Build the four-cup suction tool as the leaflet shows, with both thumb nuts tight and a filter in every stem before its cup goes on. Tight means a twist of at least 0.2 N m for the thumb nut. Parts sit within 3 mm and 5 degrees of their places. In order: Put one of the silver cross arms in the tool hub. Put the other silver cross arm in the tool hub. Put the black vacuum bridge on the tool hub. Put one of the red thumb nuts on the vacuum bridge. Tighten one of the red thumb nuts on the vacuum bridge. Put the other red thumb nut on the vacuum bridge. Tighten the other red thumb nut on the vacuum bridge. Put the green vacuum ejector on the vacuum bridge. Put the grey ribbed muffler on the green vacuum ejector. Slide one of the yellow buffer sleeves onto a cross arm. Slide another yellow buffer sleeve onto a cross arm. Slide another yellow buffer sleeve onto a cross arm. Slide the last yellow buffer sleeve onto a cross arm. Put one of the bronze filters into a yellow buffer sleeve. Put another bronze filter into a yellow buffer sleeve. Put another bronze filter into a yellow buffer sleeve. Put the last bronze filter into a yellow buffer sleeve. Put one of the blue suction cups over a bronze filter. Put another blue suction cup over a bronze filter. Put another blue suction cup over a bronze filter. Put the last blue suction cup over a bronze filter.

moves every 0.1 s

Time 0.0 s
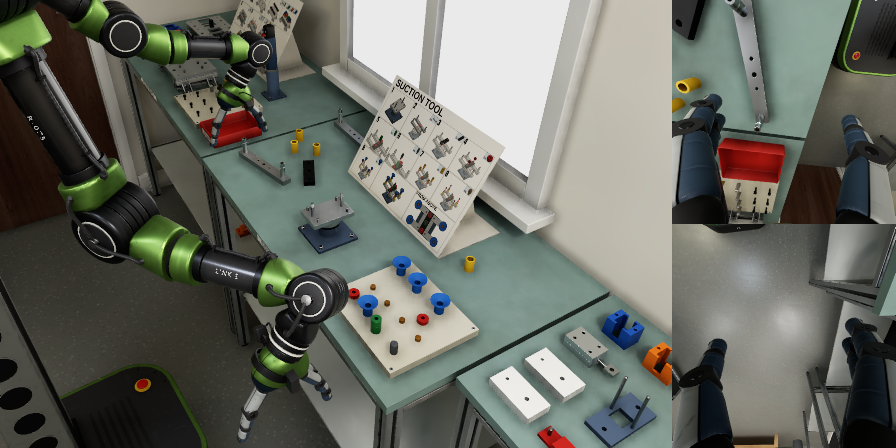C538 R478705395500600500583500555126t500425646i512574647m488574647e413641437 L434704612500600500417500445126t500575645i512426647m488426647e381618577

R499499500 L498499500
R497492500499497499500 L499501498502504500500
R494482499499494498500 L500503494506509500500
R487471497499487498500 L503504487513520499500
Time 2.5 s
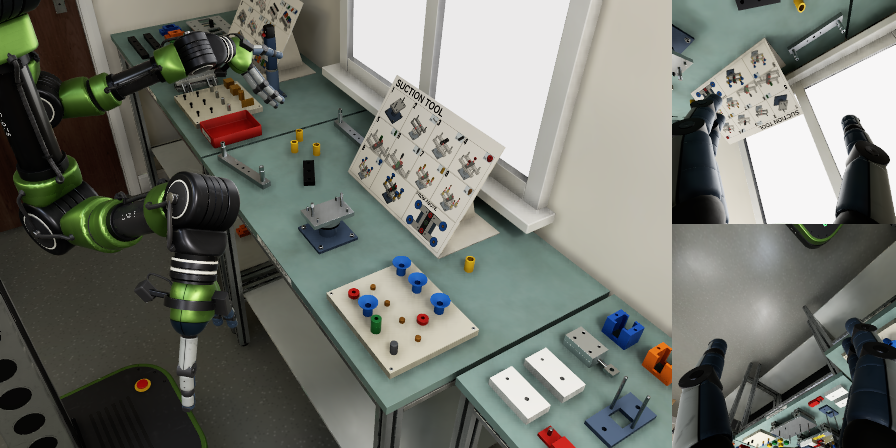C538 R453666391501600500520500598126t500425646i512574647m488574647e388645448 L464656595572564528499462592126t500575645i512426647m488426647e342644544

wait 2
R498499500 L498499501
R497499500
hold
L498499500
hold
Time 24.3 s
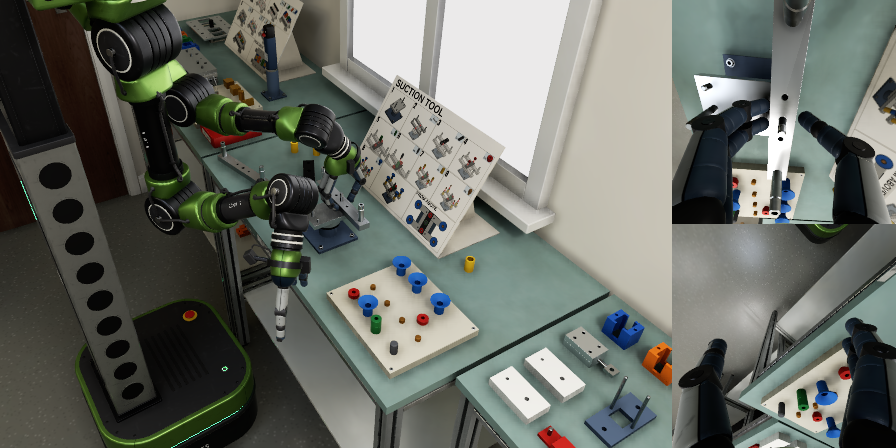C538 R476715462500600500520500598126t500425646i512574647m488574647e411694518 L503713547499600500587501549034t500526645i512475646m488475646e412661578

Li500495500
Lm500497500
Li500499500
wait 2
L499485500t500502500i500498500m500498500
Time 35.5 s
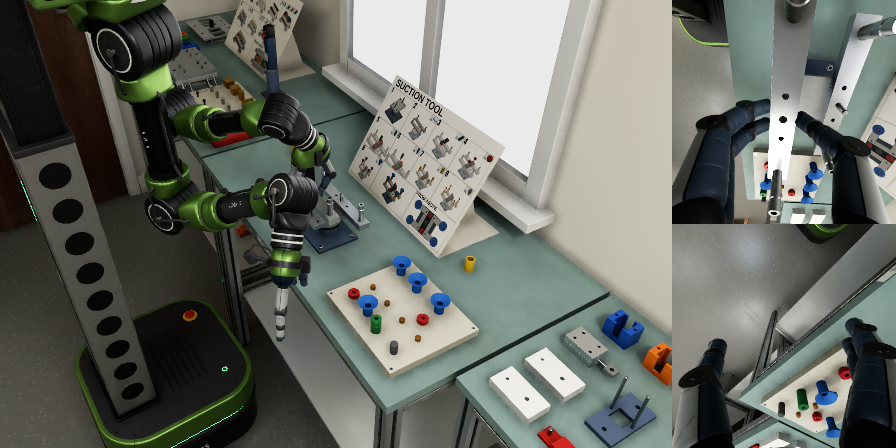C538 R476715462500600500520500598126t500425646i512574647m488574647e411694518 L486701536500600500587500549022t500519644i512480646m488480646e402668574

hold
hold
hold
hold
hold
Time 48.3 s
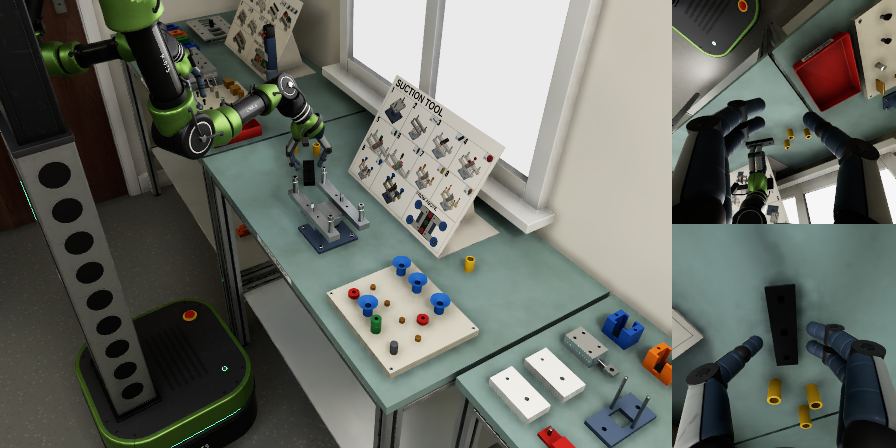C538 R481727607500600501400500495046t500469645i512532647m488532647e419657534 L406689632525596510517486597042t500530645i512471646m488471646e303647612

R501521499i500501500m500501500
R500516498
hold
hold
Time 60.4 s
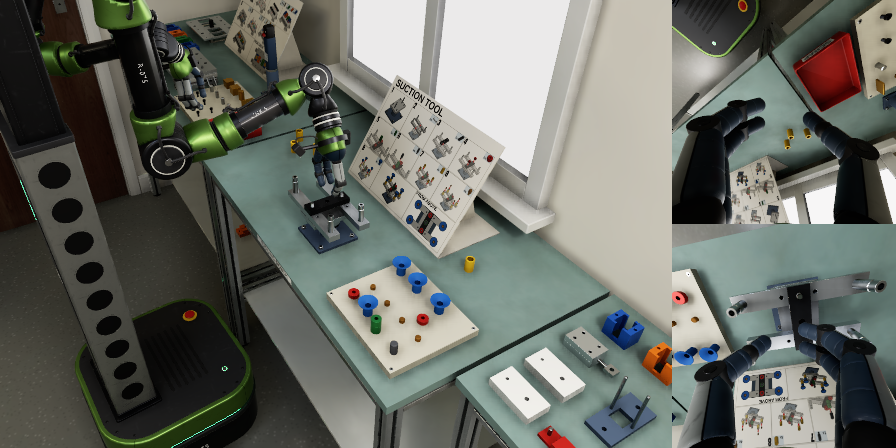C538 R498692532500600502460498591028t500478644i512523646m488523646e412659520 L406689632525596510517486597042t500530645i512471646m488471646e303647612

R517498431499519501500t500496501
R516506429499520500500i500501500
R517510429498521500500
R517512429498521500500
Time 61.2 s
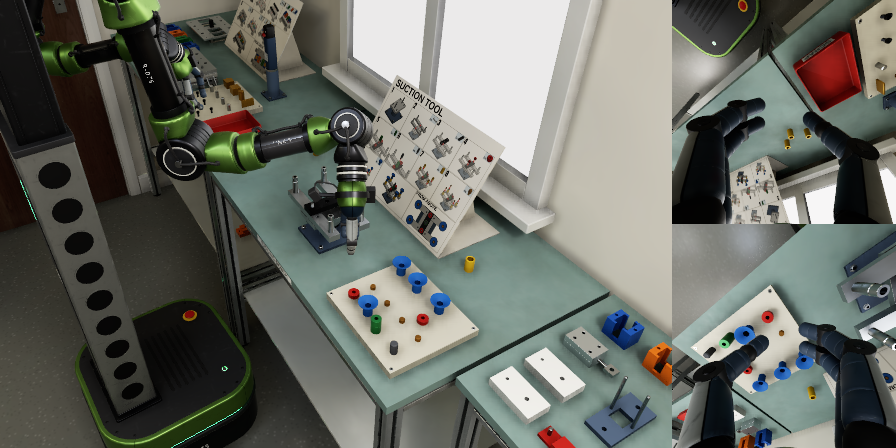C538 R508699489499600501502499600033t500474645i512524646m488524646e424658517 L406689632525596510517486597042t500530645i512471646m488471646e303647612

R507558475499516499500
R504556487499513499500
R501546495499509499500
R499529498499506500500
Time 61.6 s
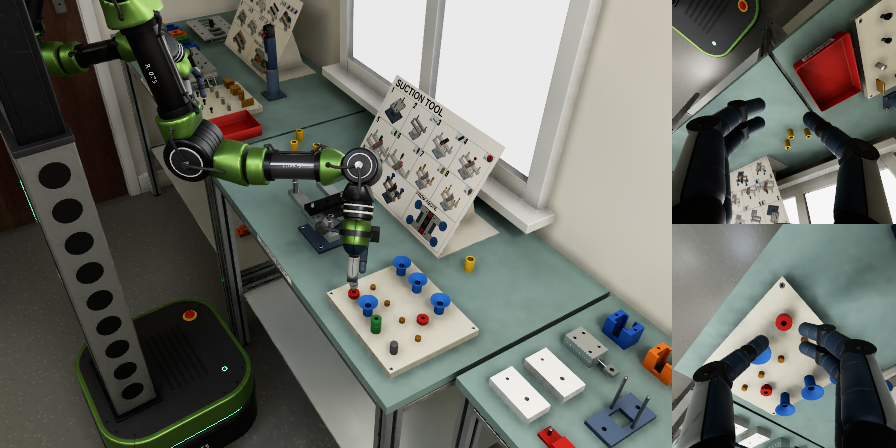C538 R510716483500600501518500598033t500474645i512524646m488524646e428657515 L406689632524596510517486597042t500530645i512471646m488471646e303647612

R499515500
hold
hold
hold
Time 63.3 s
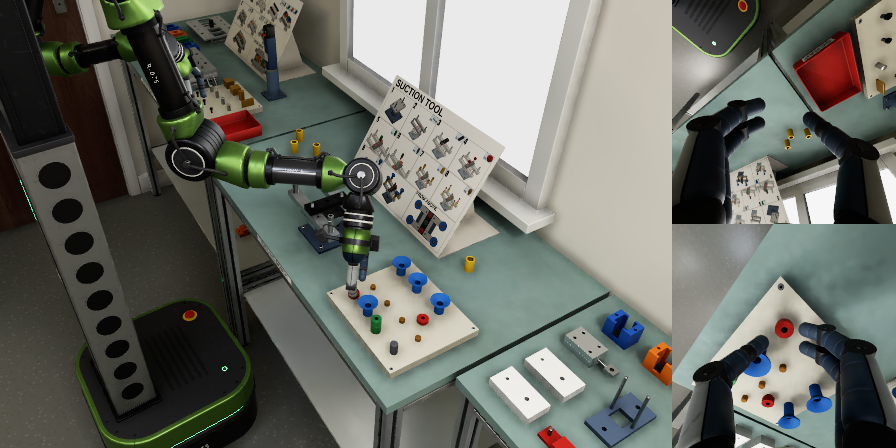C538 R509720483499600500520500598033t500474645i512524646m488524646e429657515 L406689632524596510517486597042t500530645i512471646m488471646e303647612

R497514498
R499516499
R499515499
R500510500500499499500
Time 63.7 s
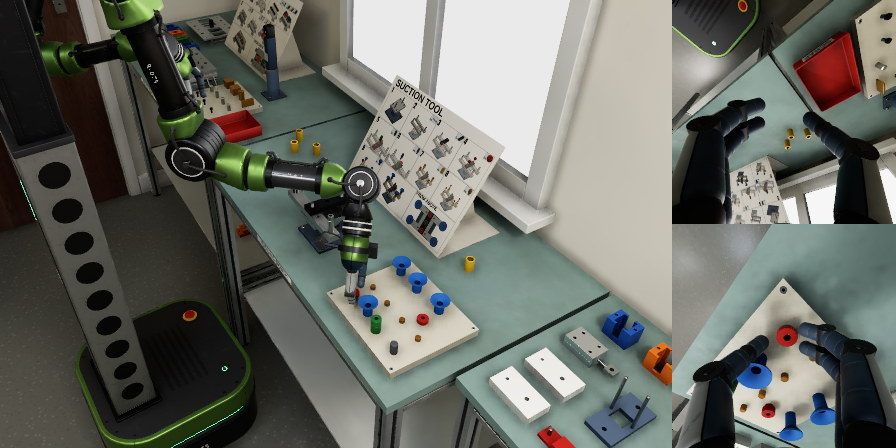C538 R509725482499600500520500598033t500474645i512524646m488524646e429657515 L406689632524596510517486597042t500530645i512471646m488471646e303647612

hold
hold
R499500500
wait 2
Rt500505500i500496500m500496500
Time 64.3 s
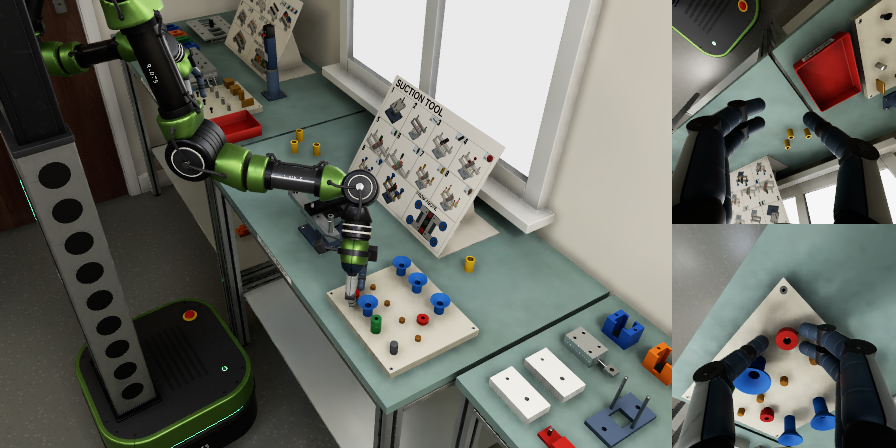C538 R509726482500600500519500598033t500474645i512524646m488524646e429657515 L406689632524596510517486597042t500530645i512471646m488471646e303647612

hold
Rt500505500i500496500m500495500
Rt500505500i500496500m500495500
Rt500505500i500496500m500496500
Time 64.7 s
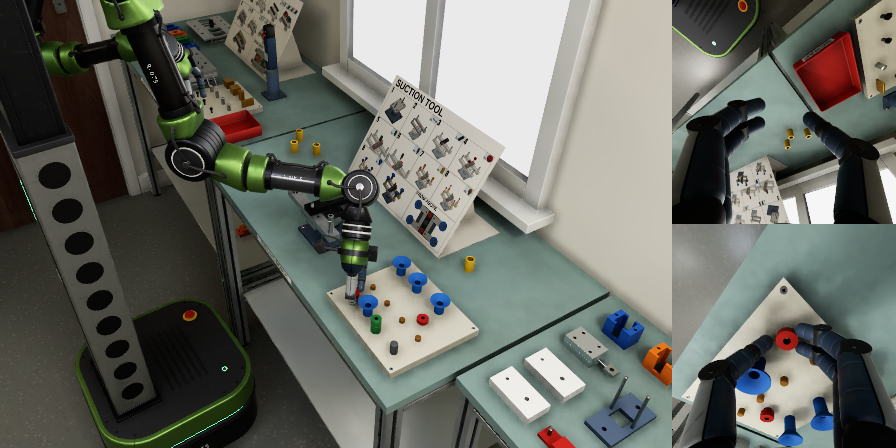C538 R509727482500600500519500598023t500480645i512520646m488519646e429657515 L406689632524596510517486597042t500530645i512471646m488471646e303647612

Rt500505500i500496500m500495500
R500499500t500502500i500496500m500495500
Rt500503499i500498500m500498500
Rt500509496i500494497m500494497
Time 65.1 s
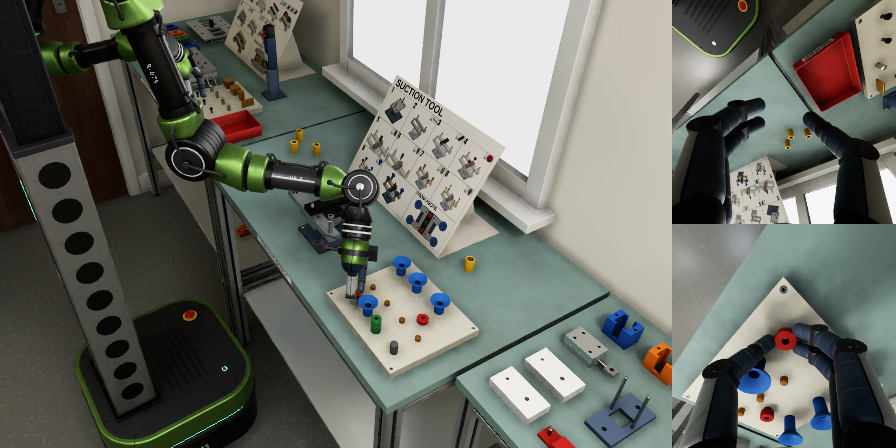C538 R509726482500600500519500598018t500482646i512518647m488516647e429657515 L406689632524596510517486597042t500530645i512471646m488471646e303647612

Rt500516493i500489496m500490496
Rt500517492i500488495m500488495
Rt500516493m500488495
Rt500515494i500487495m500487495
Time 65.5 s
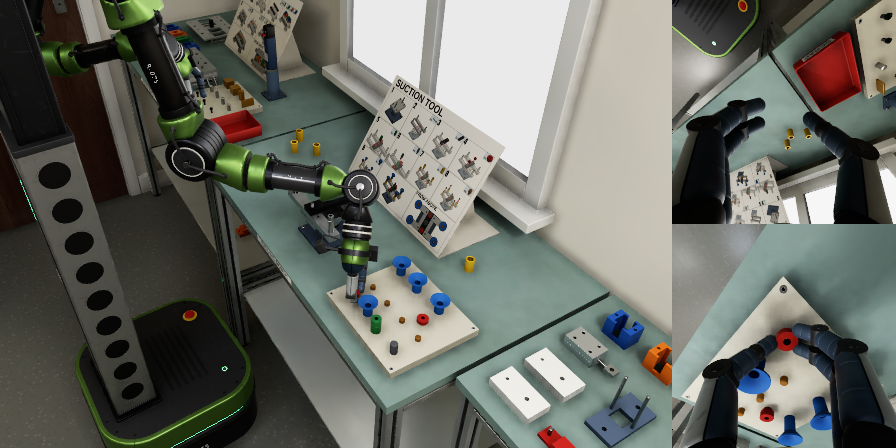C538 R509726482500600500519500598015t500485644i512517646m488516646e429657515 L406689632524596510517486597042t500530645i512471646m488471646e303647612

hold
hold
R498485499
R498470499500498500500
R498451501500489500500
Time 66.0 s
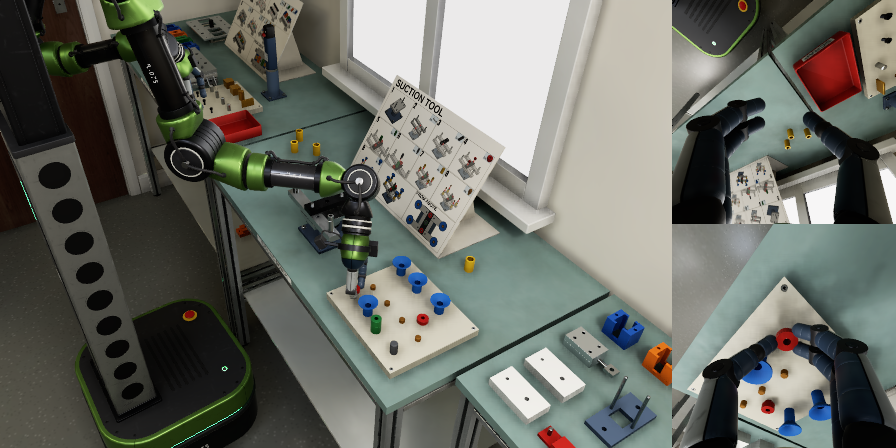C538 R509721482500600500518500598015t500485644i512517646m488516646e428657515 L406689632524596510517486597042t500530645i512471646m488471646e303647612

R497441506500479500500
R496441515500471501500
R495448525500467501500
R495460535500465501500
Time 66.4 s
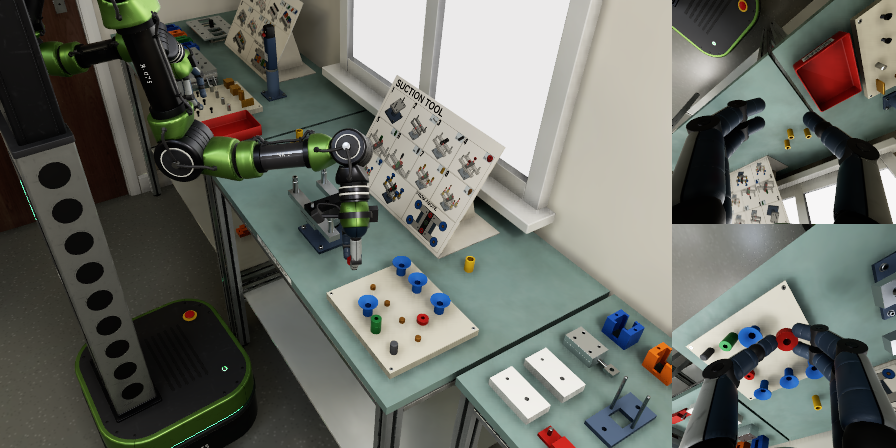C538 R508704487500600500488500599015t500485644i512517646m488516646e423658517 L406689632524596510517486597042t500530645i512471646m488471646e303647612

R494469542501465500500
R494478546501465500500
R493484548501465500500
R494487549501464500500
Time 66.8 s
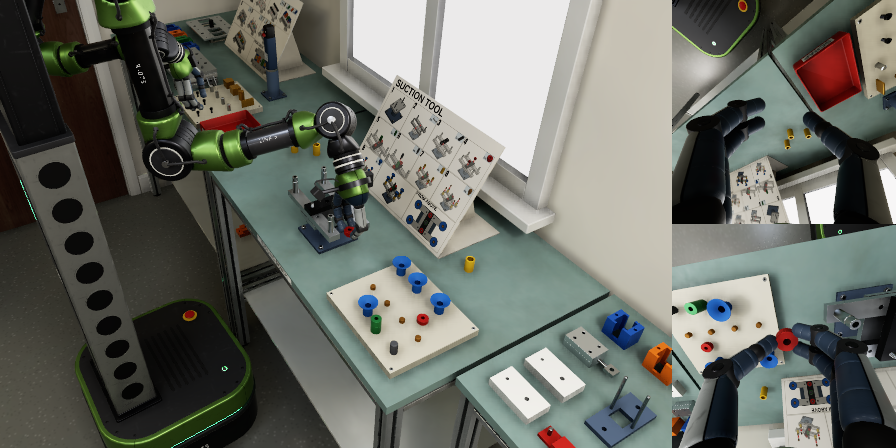C538 R507697501499600500452500588015t500485644i512517646m488516646e416658519 L406689632524596510517486597042t500530645i512471646m488471646e303647612

R494488549501464501500
R494487548501465500500
R493488546501465500500
R493490545501465500500
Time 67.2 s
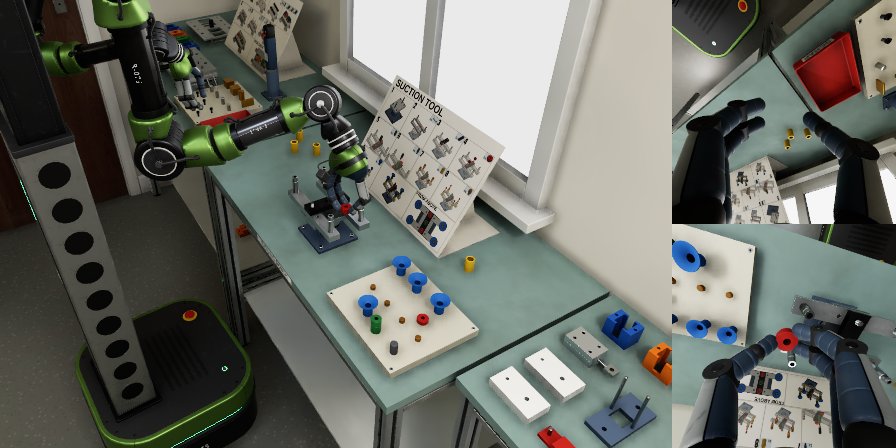C538 R506693517499600500422499562015t500485644i512517646m488516646e410659519 L406689632524596510517486597042t500530645i512471646m488471646e303647612

R493491546501465500500
R493491550501465501500t500514495
R493492554501465501500
R493502556502465501500
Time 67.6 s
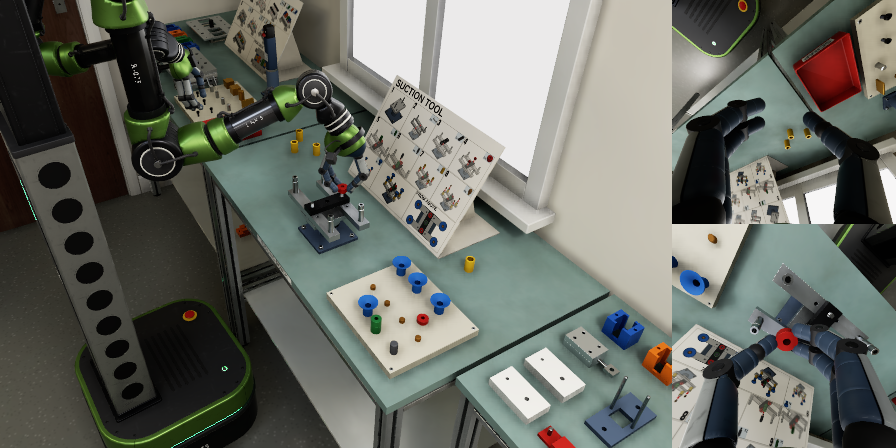C538 R504690533498600499404498528015t500485645i512517646m488516646e408659519 L406689632524596510517486597042t500530645i512471646m488471646e303647612

R493514553502466500500
R495526541502471500500
R497530526502478500500
R499524512501487500500
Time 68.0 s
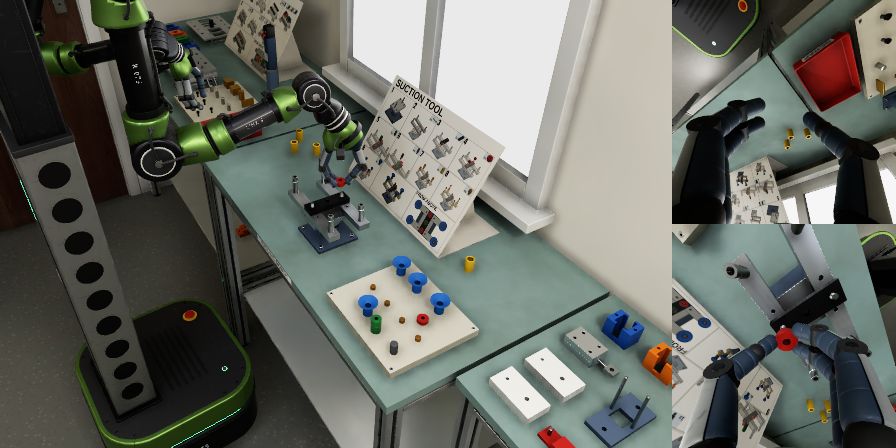C538 R503698546497600500400497497015t500485645i512517646m488516646e407659518 L406689632525596510517486597042t500530645i512471646m488471646e303647612

R500514504
hold
hold
R499500500501500500500
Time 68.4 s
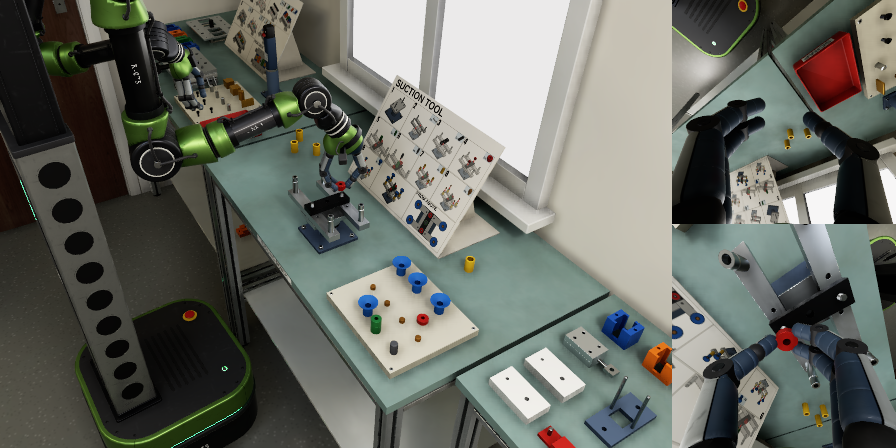C538 R503700546498600500400498494015t500485645i512517646m488516646e407659518 L406689632525596510517486597042t500530645i512471646m488471646e303647612

hold
hold
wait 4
R500501499
R501503500
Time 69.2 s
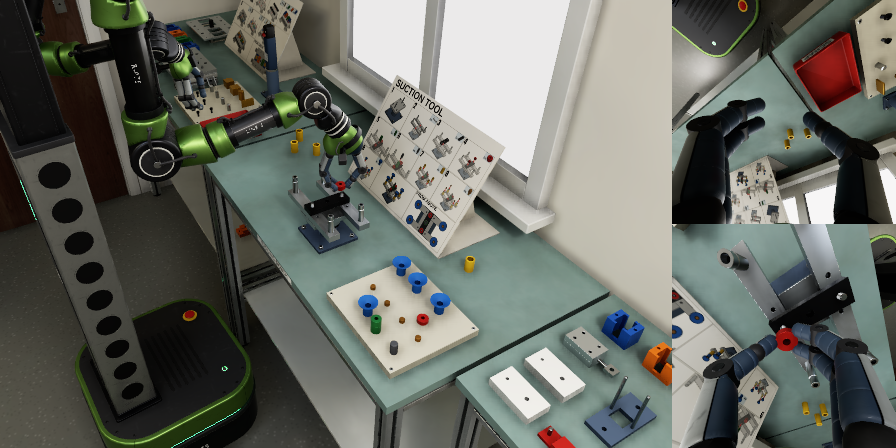C538 R503700546497600501400498494015t500485645i512517646m488516646e407659518 L406689632525596510517486597042t500530645i512471646m488471646e303647612

R502506500501500500500
R502507500
R500507500
R499506499
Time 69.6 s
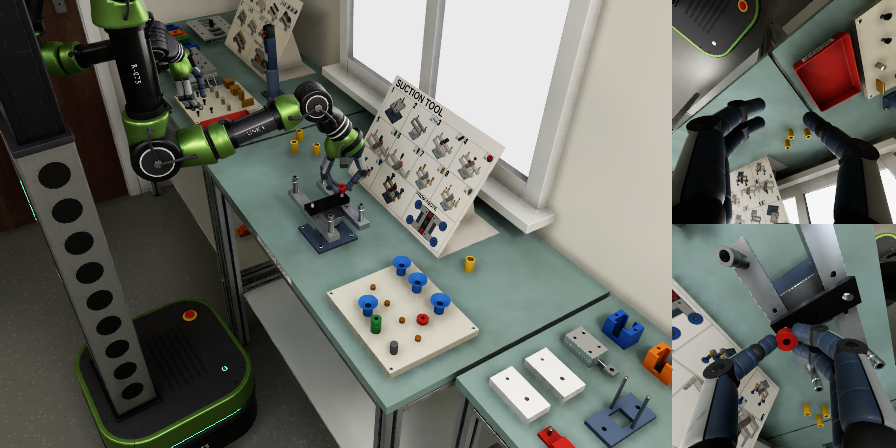C538 R504702546497600501400498494015t500485645i512517646m488516646e407659518 L406689632525596510517486597042t500530645i512471646m488471646e303647612

R499506499
R499506499
R499505500
Rm500486494
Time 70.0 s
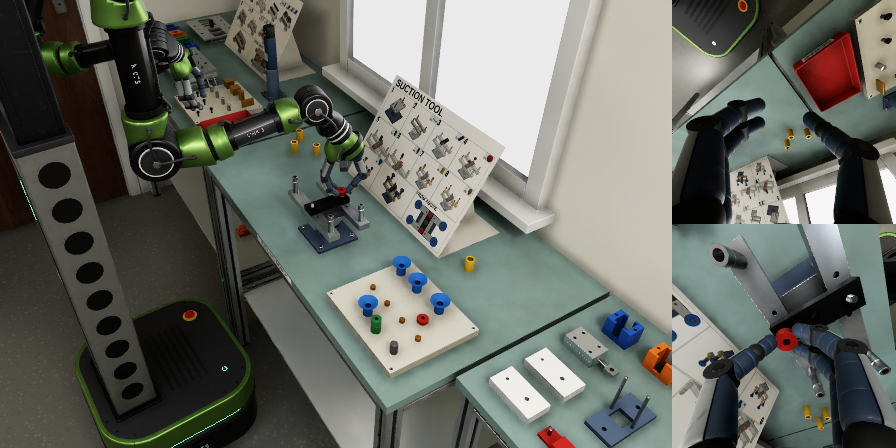C538 R504704546498600501400498494015t500485645i512517646m488516646e406659518 L406689632525596510517486597042t500530645i512471646m488471646e303647612

hold
hold
R499501500500508500500
R499501499500515500500
R499501499500522500500
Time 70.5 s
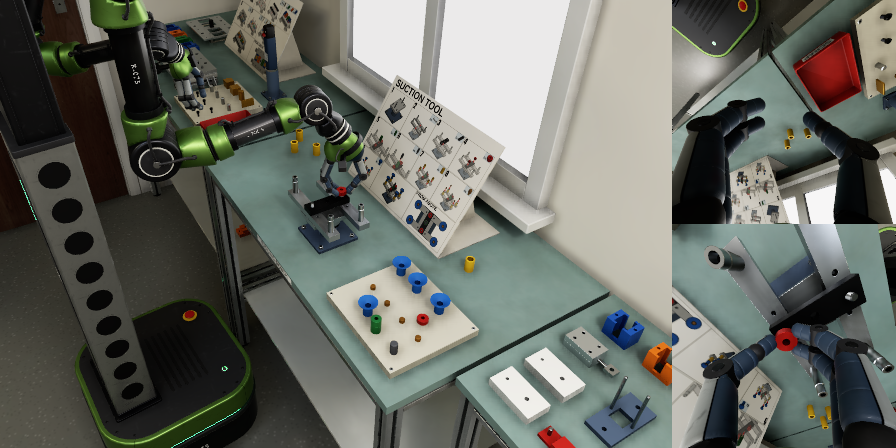C538 R504704546498600502400498500015t500484645i512517646m488515646e407659518 L406689632525596510517486597042t500530645i512471646m488471646e303647612

R499501499500524500500
R499501500500525500500
R499501500500526500500
R499501499500526500500
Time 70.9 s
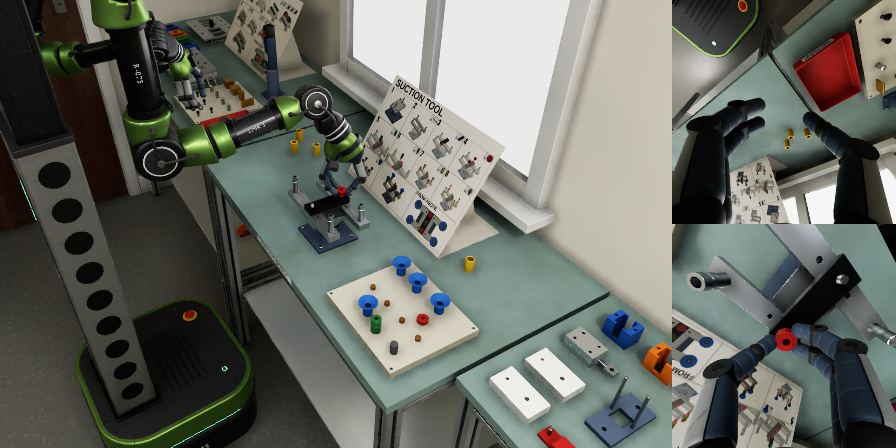C538 R504704546498600502403498526015t500484645i512517646m488515646e408659518 L406689632525596510517486597042t500530645i512471646m488471646e303647612

R499501499500526500500
R499501499500526500500
R499501499500526500500
R499501499500526500500
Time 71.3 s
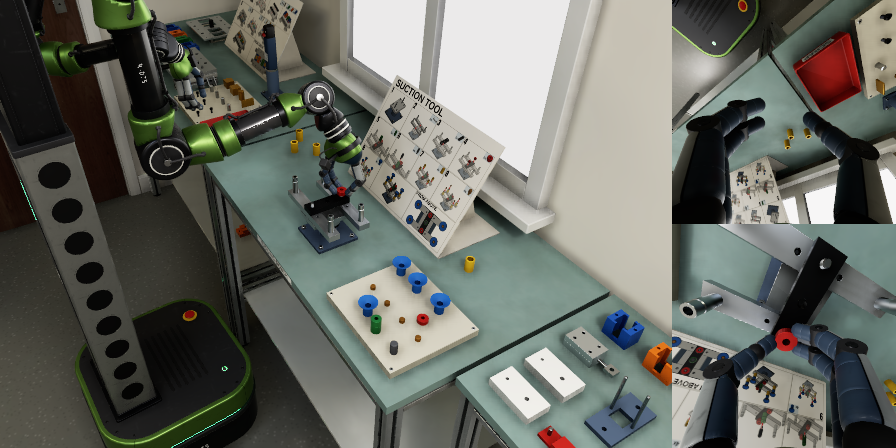C538 R504704546499600503415498552015t500484645i512516646m488515646e411659519 L406689632525596510517486597042t500530645i512471646m488471646e303647612

R499501499500524500500
R499499499499518500500
R499497499
R499496499
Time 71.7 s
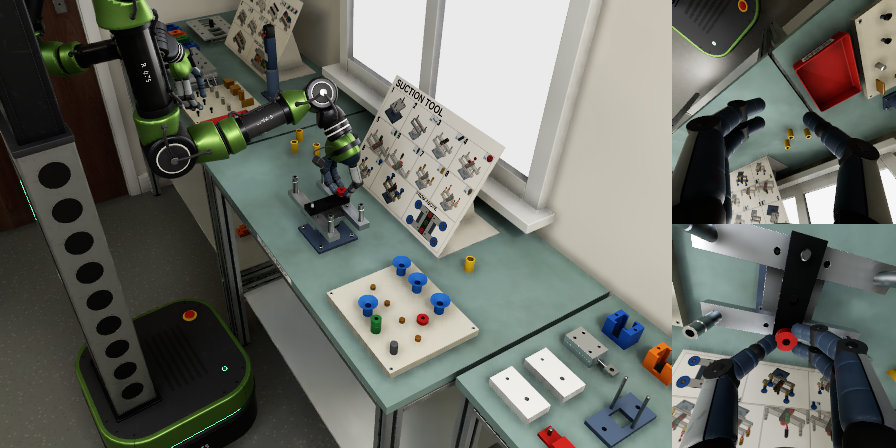C538 R504704546500600503428498569015t500484645i512516646m488515646e413659521 L406689632525596510517486597042t500530645i512471646m488471646e303647612

hold
hold
hold
R500495505503500503500t500507497i500494498m500493497
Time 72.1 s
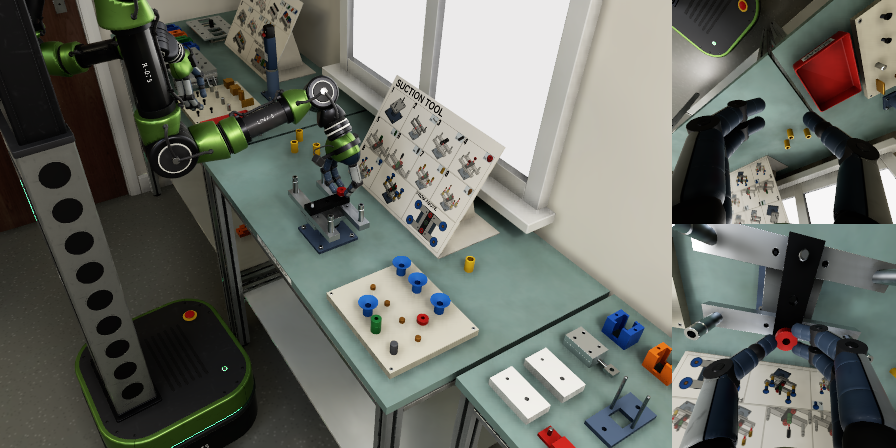C538 R504704546500600502428498570015t500484645i512517646m488515646e414659521 L406689632524596510517486597042t500530645i512471646m488471646e303647612

R501493511505500505500t500501500i500499500m500499500
R501490519507500507500t500499500i500502500m500502500
R500487525507500508500t500499500i500503500m500505501
R495488525507500509500t500499499i500504500m500506501
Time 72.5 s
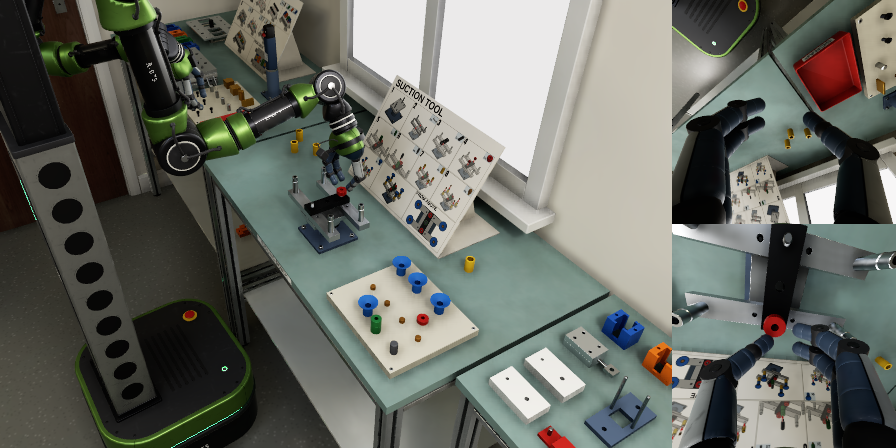C538 R504701551493599509429488569020t500480646i512518646m488517646e418658523 L406689632524596510517486597042t500530645i512471646m488471646e303647612

R490490521507500509500t500493499i500509500m500509500
R487493516506500508500t500484500i500517501m500516501
R486497514506500507500t500477500i500523500m500523500
R485502512t500474500i500527500m500527500
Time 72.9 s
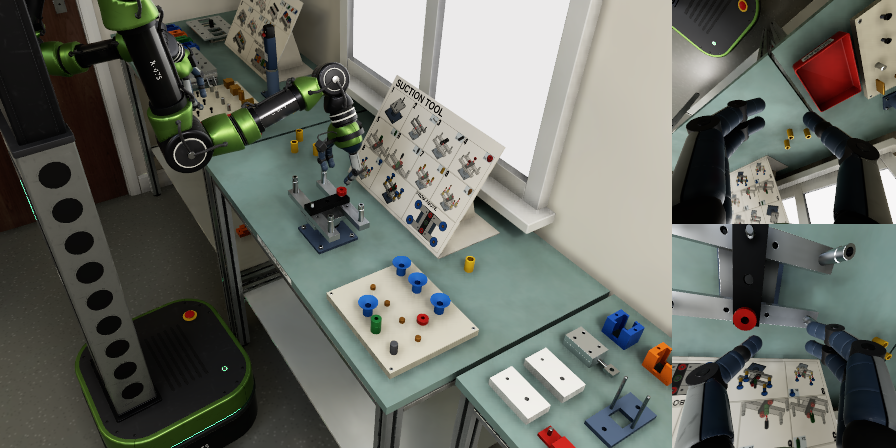C538 R501699557484598516430478568056t500463646i512537647m488535647e421658524 L406689632525596510517486597042t500530645i512471646m488471646e303647612

R485505510t500472500i500529500m500529500
R485505502t500473500i500529500m500525500
R486503494t500476500i500523500m500525500
R483501488i500515500
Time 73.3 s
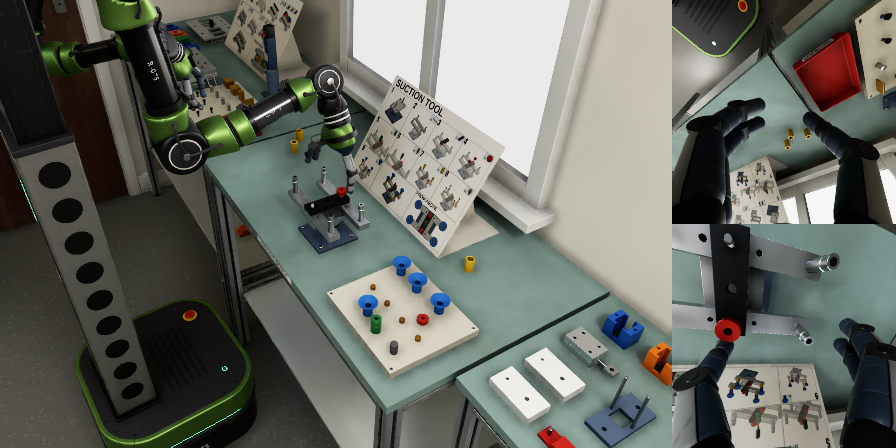C538 R496700558483597517431476568122t500430646i512570647m488568647e418658523 L406689632524596510517486597042t500530645i512471646m488471646e303647612

R478500486t500490499m500510499
R473499488i500502500
R469498492t500500501
R471496500t500504502
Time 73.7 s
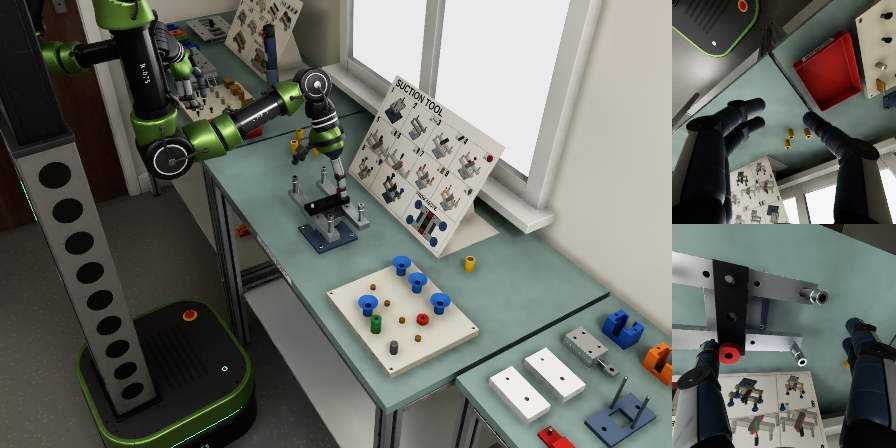C538 R489700555484597517431476568126t500418643i512574647m488574646e411659520 L406689632524596510517486597042t500530645i512471646m488471646e303647612

R477496506t500507503
R488498512t500507503
R499501514
R511503514t500501500
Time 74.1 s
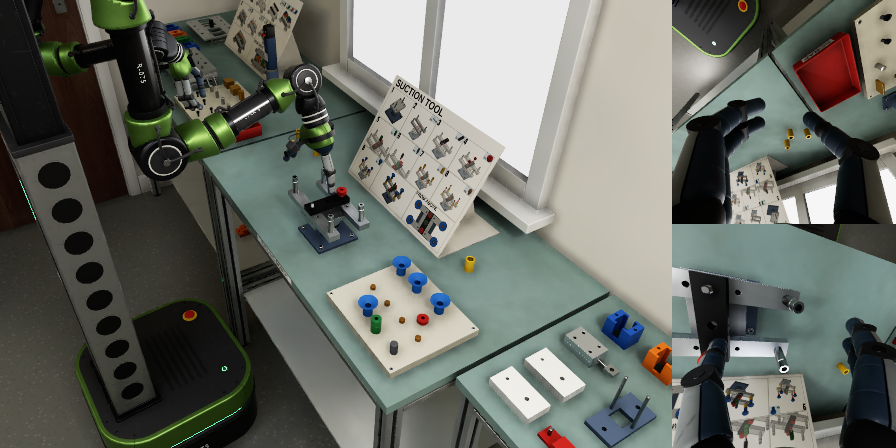C538 R485700559483597517431476568126t500426646i512574647m488574646e409659518 L405689632525596510517486597042t500530645i512471646m488471646e303647612

R520503512
R527502508t500498499
R530501504t500494498
R530499499t500490496
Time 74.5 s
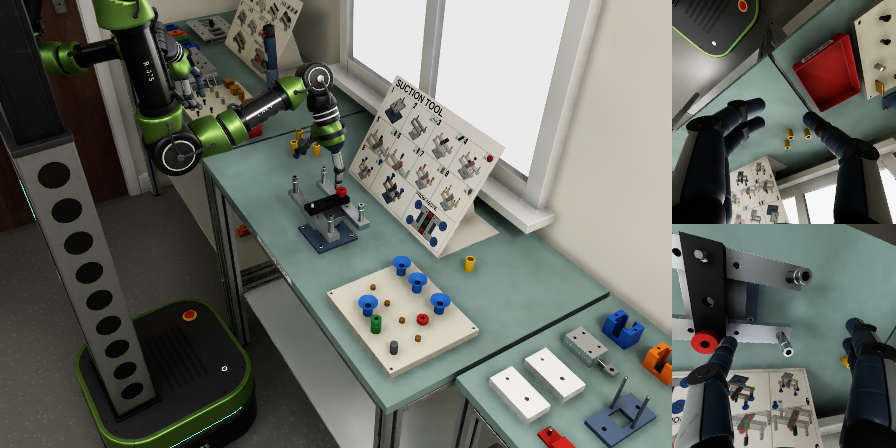C538 R492700562483597517431476568120t500437650i512574647m488574646e415658522 L405689632525596510517486597042t500530645i512471646m488471646e303647612

R526498493t500485494
R514499487t500484493
R500501483t500493497
R487501483t500501501
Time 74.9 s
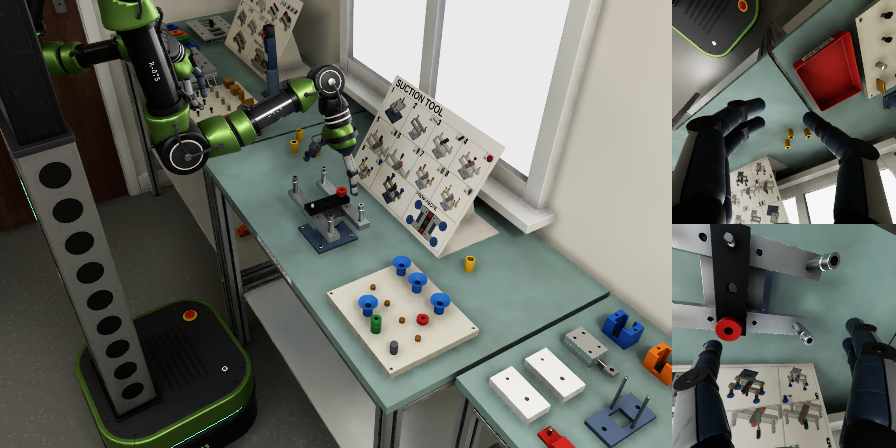C538 R497701558483597517431476568126t500421643i512574647m488574646e418658523 L406689632524596510517486597042t500530645i512471646m488471646e304647612

R478500484t500504502
R472499489
R470498494
R472496500t500505502
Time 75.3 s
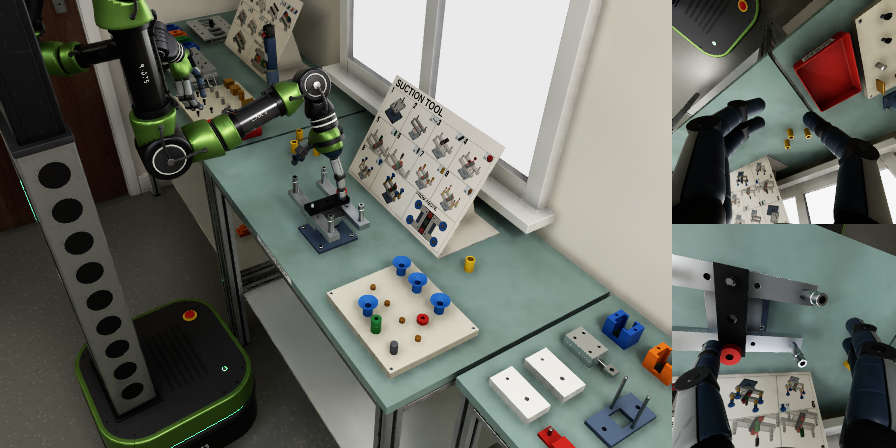C538 R489700555483597517431476568126t500420643i512574647m488574646e411659520 L406689632524596510517486597042t500530645i512471646m488471646e303647612

R478495505t500507503
R489497510
R499500513t500501501
R512502514t500499500
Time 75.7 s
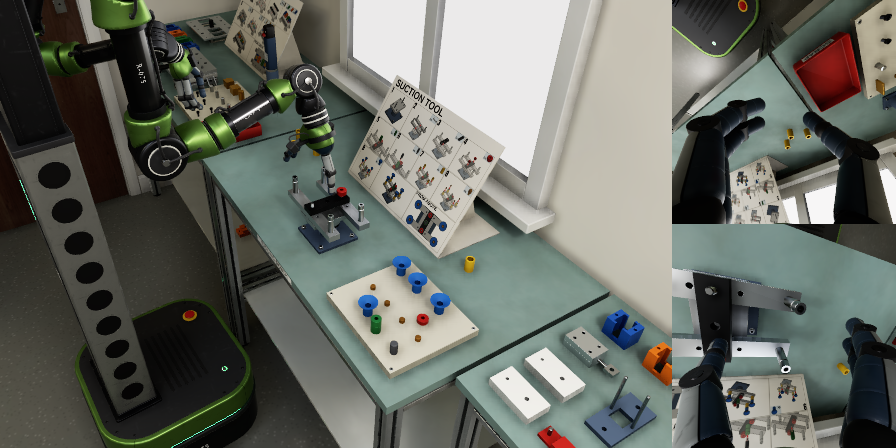C538 R485700558483597517431476568126t500426646i512574647m488574646e408659518 L405689632525596510517486597042t500530645i512471646m488471646e303647612

R521502514
R528501511
R532502508t500493497
R531501500t500488495
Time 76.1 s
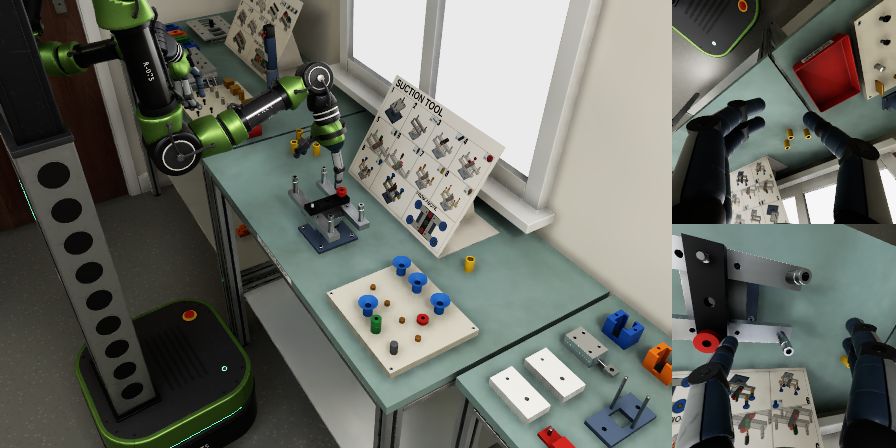C538 R492700562483597517431476568120t500437650i512574647m488574646e415658522 L405689632525596510517486597042t500530645i512471646m488471646e303647612

R526499494t500483493
R516498491t500483493
Rt500494497
Rt500502501
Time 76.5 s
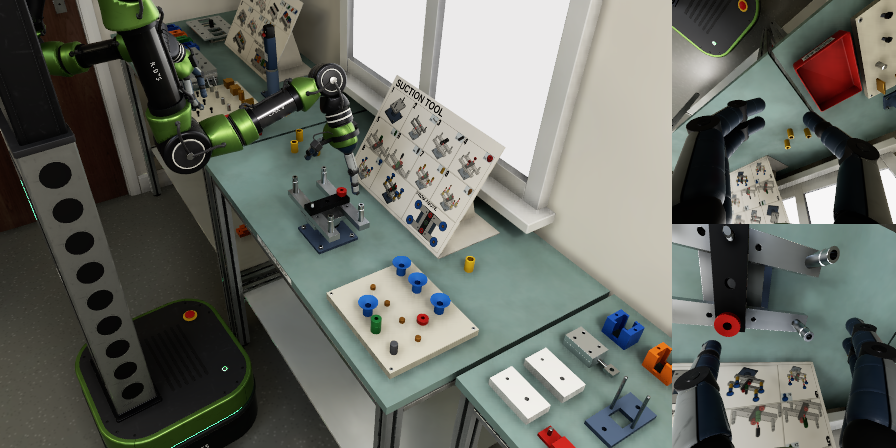C538 R498700559483597517431476568126t500420643i512574647m488574646e419658524 L406689632524596510517486597042t500530645i512471646m488471646e304647612

Rt500505502
Rt500504502
hold
hold
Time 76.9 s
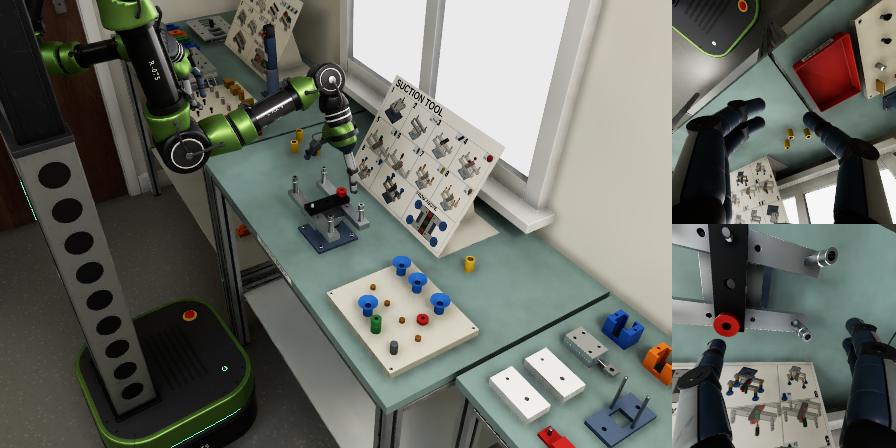C538 R498700560483597517431476568126t500424645i512574647m488574646e419658524 L406689632525596510517486597042t500530645i512471646m488471646e303647612

R500500499
hold
hold
hold
R496500496
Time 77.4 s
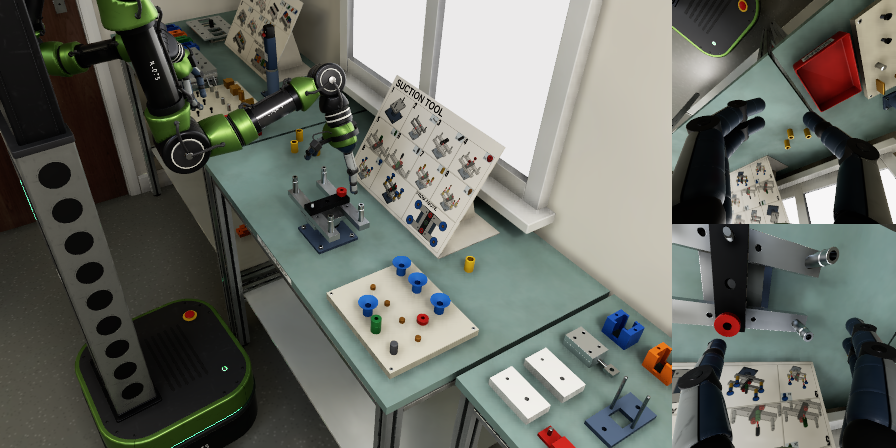C538 R498700560483597517431476568126t500425645i512574647m488574646e419658524 L406689632525596510517486597042t500530645i512471646m488471646e303647612

R492501493
R485501489
R478500488
R473500490
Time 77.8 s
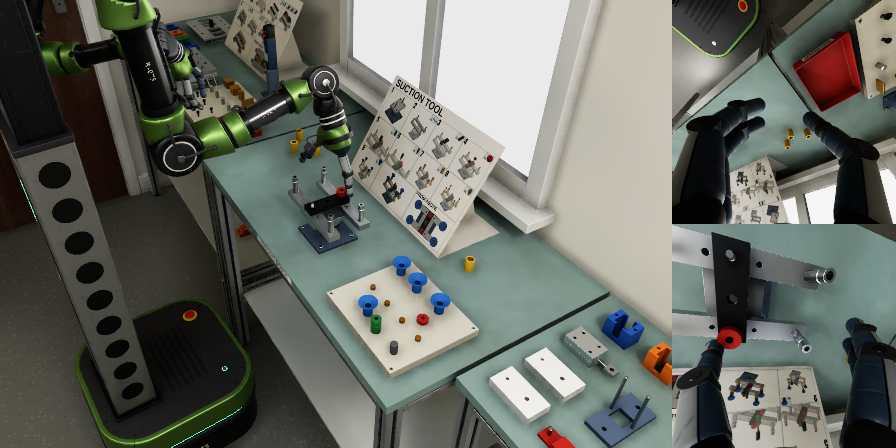C538 R494700557484597517431476568126t500421644i512574647m488574646e416658522 L406689632524596510517486597042t500530645i512471646m488471646e303647612

R470499493
R471497499500500501500t500507503
R475496506t500510505
R486498512t500511505
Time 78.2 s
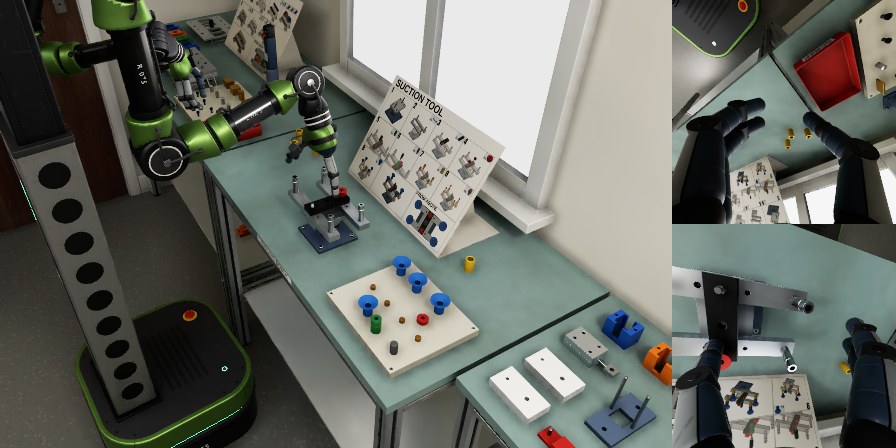C538 R485699556483597517431476568126t500424645i512574647m488574646e409659518 L406689632525596510517486597042t500530645i512471646m488471646e303647612

R497501515t500508503
R511503514t500501500
R520503513t500497499
R527501510
